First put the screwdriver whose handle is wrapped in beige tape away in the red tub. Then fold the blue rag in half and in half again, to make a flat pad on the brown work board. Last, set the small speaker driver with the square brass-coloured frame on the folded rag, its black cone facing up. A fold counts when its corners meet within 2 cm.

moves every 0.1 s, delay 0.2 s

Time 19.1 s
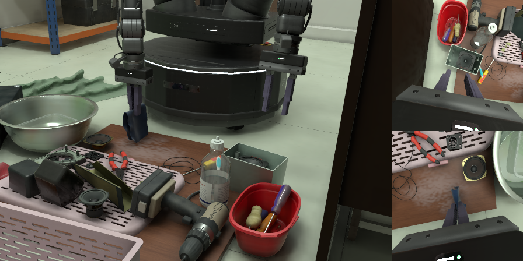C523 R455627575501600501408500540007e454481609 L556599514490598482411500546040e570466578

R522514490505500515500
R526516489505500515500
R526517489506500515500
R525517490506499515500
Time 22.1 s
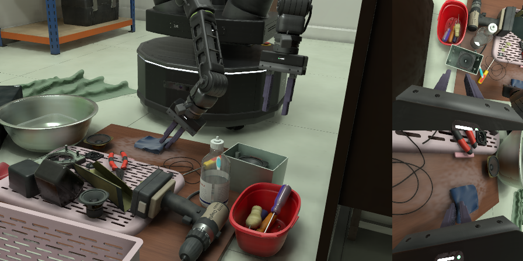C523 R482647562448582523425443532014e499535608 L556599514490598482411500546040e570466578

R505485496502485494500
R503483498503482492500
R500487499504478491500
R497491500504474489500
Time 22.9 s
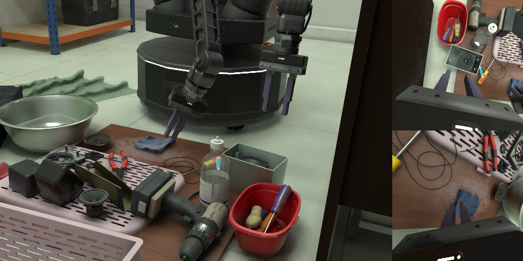C523 R485640560460592505409462481014e501511606 L556599514490598482411500546040e570466578

R495500503505472488500
R495500503505472488500
R494499503505472488500
R495499503505473488500
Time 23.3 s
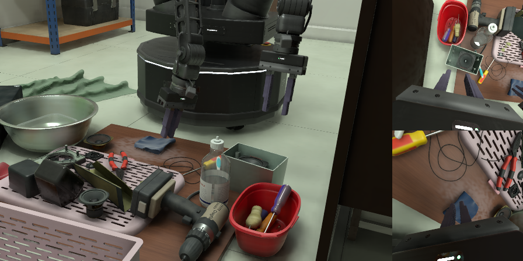C523 R482640561479598498424482437014e485499602 L556599514490598482411500546040e570466578

R495500503504473488500
R494500504504473489500
R496499502503483493500
R499499501501494497500
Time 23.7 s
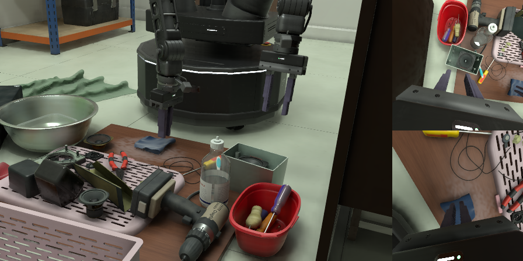C523 R480640562496600499451497413014e469498601 L556599514490598482411500546040e570466578

R500499500
hold
hold
hold
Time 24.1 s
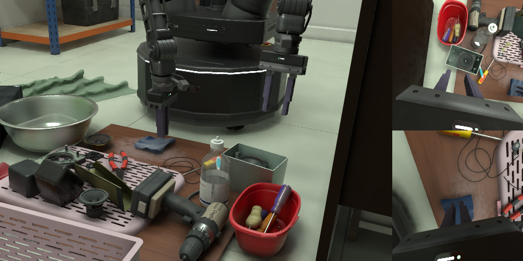C523 R479640563500600500461500408014e460499601 L556599514490598482411500546040e570466578

R495500507500488500519
R490501513500476500500
R488502515500472500500
R488502515500471500500
R488501515499472500500
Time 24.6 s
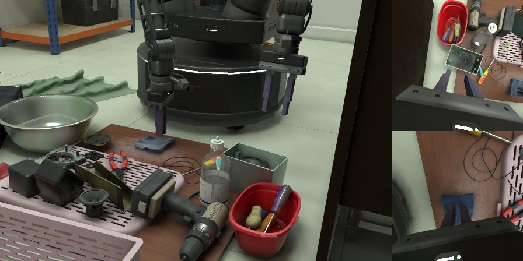C523 R477640565500600500478500403014e457498602 L556599514490598482411500546040e570466578

R488502515499472500500
R488505515500473500500
R488508514500477500500
R492511510500487500500
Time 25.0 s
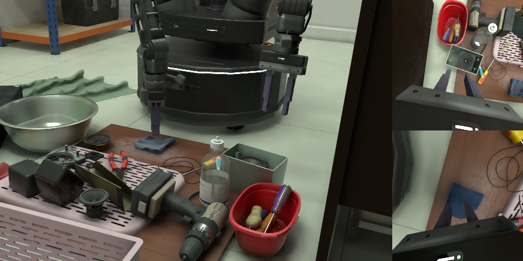C523 R471642573500600500527500404033e451497603 L556599514490598482411500546040e570466578

R495514506500496500500
R498514503
R500512501
R500507500
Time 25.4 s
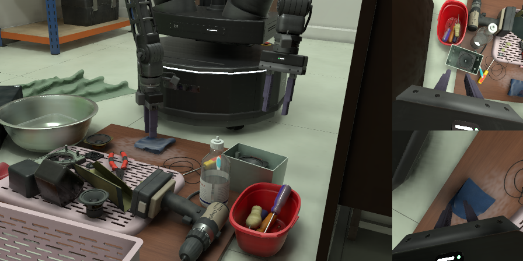C523 R468646577500600500543500410033e450500603 L556599514490598482411500546040e570466578

R500502500
hold
hold
hold
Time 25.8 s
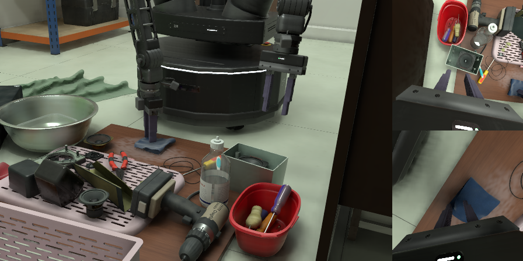C523 R468650577500600500542500409033e451503602 L556599514490598482411500546040e570466578

R500499500500500500467
hold
hold
hold
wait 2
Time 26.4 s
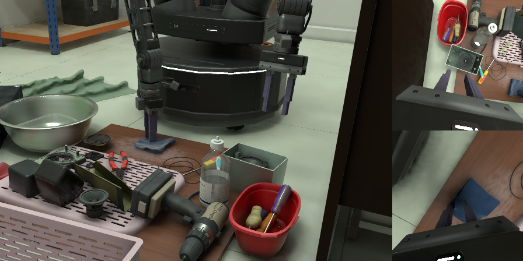C523 R468650577500600500542500409025e451503602 L556599514490598482411500546040e570466578

hold
hold
hold
hold
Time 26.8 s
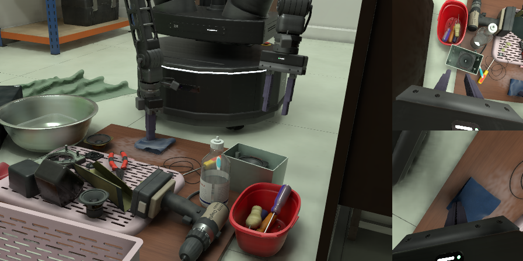C523 R468650577500600500542500409002e451503602 L556599514490598482411500546040e570466578

R498498502
R497497505
R497498505
R497499506
R496500506
R497501505
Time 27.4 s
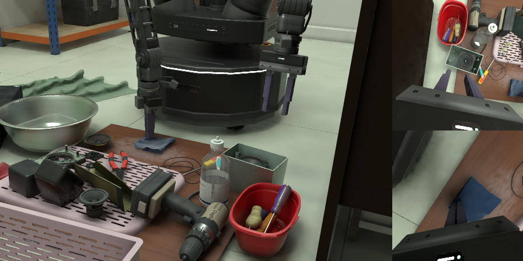C523 R467649579500600500542500409002e451501602 L556599514490598482411500546040e570466578

R499501504
hold
hold
hold
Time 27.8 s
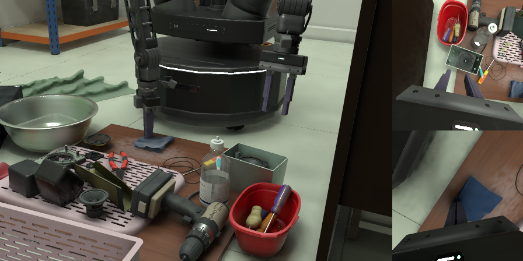C523 R466650581500600500542500409002e452501602 L556599514490598482411500546040e570466578

R499499502500500500510
R498498503500500500508
hold
hold
R500500500
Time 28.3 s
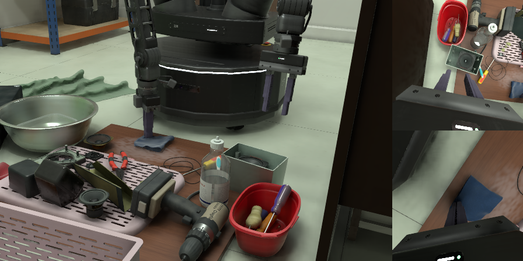C523 R466649582500600500542500409002e452500602 L556599514490598482411500546040e570466578

hold
hold
hold
R503489497499504500530
R508481494499509500500
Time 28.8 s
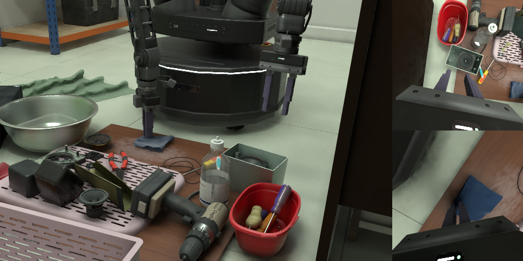C523 R466649582500600500542500409010e452500602 L556599514490598482411500546040e570466578

R513485488500516500500
R518494484501522500500
R521498482500525500500
R520499482500526500500
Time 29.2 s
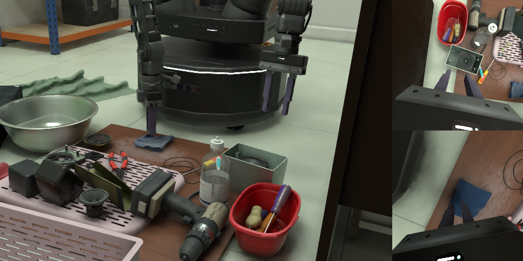C523 R471644577500600500520500402029e455497602 L556599514490598482411500546040e570466578

R520499482500525500500
R519499483499523500500
R515502486499520500500
R511505489500516500500
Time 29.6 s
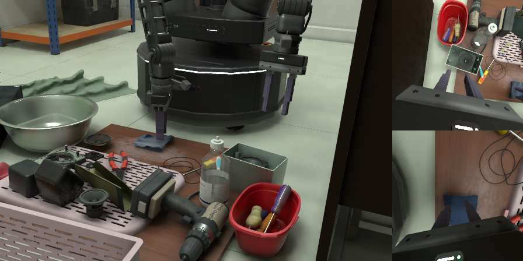C523 R480644568499600500482500402040e461499601 L556599514490598482411500546040e570466578

R506509494500509499500
R501511498
R498509500499501500500
R497505501499502500500
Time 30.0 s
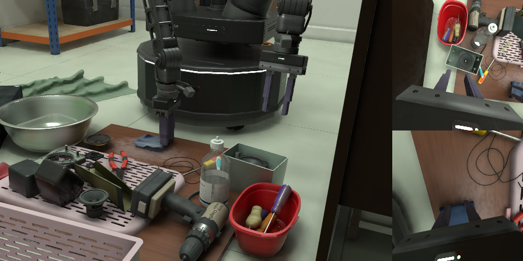C523 R483647566500600500467500406040e464503600 L556599514490598482411500546040e570466578

R496502501500503500500
R495501502500503500500
R496501502500503500500
R496501502500503500500
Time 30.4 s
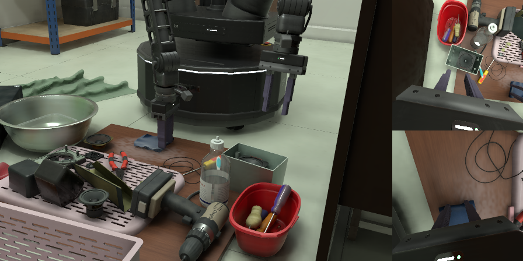C523 R481649566500600500464500407040e464505600 L556599514490598482411500546040e570466578

R497500501
hold
hold
hold
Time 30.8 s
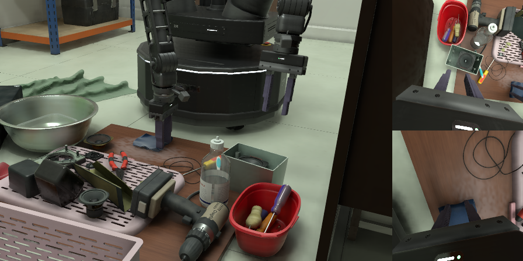C523 R480650567500600500461500408040e463506600 L556599514490598482411500546040e570466578

R499500501
R498500501
R497500502
R497500502
R497500502
R497501502
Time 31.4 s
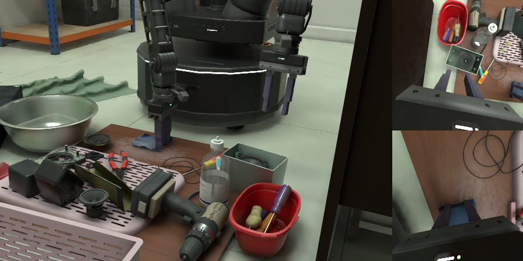C523 R479650567500600500461500408040e463505600 L556599514490598482411500546040e570466578

hold
R500502500
R500502500
hold
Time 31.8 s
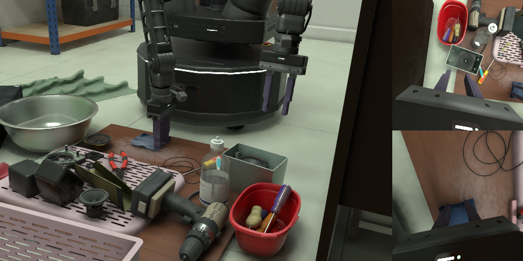C523 R478650568500600500461500408040e462505600 L556599514490598482411500546040e570466578

hold
R500499500
hold
R500500500
hold
hold
R500500500500500500532
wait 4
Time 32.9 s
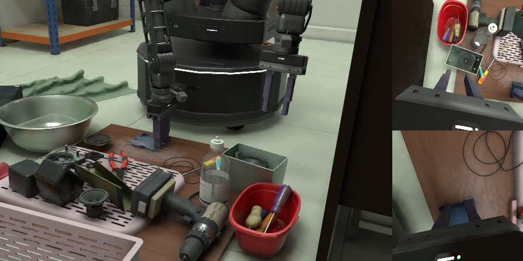C523 R478650568500600500461500408040e462506600 L556599514490598482411500546040e570466578

hold
hold
hold
hold
